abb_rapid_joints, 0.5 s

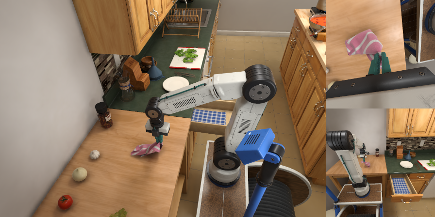R joints -3 -14 131 0 63 96, 575 -10 1066, 0 1 -100, -100 4 0, 7. Camera 305 666 1924, 24 -71 -66, -96 -26 -8
MoveAbsJ [-3.2,-13.8,130.8,0.4,62.8,95.5], vmax, fine, tool0;
g_MoveTo 7.2;

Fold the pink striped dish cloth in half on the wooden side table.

MoveAbsJ [-1.1,-17.3,118.1,0.5,79.4,92.0], vmax, fine, tool0;
g_MoveTo 7.6;
